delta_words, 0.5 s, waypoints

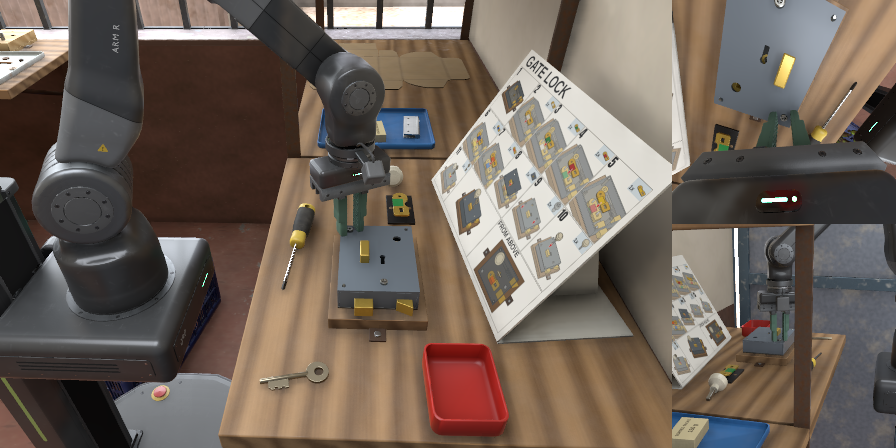R 17 467 622, 0 100 0, -91 0 -40, 18. Camera 537, -1 60 80, 100 1 0

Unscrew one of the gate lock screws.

R right 0 cw 67
